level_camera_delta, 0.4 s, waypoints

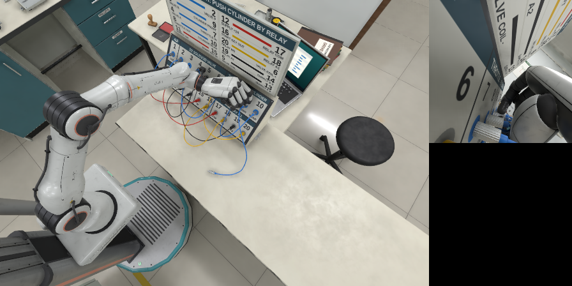R 93 719 433, 58 70 -42, 75 -66 -6, 0, tips 23 54 155, 27 79 158, 9 64 90, -14 61 80, -31 59 73. Base. Camera 892, -4 93 36, 100 5 0

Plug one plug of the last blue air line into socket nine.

R499501500500500500509t502491500i498509499m499498515r500496513l501497508 B500500500
